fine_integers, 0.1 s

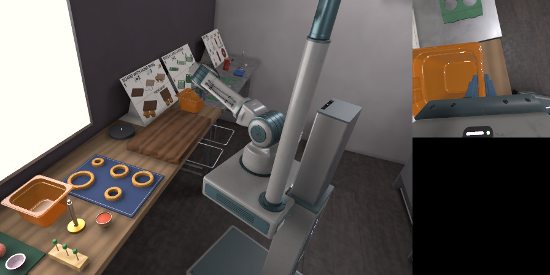R 700 -388 111, 9 -37 -92, -97 -22 -1, 14. Base. Camera -286 795 833, 52 -66 -55, -76 -65 7
69961,-38777,11116,22414,-17867,4532,1414,0,0,0

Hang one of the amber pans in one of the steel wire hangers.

70031,-38768,14700,22510,-18071,4895,0,-3,0,0
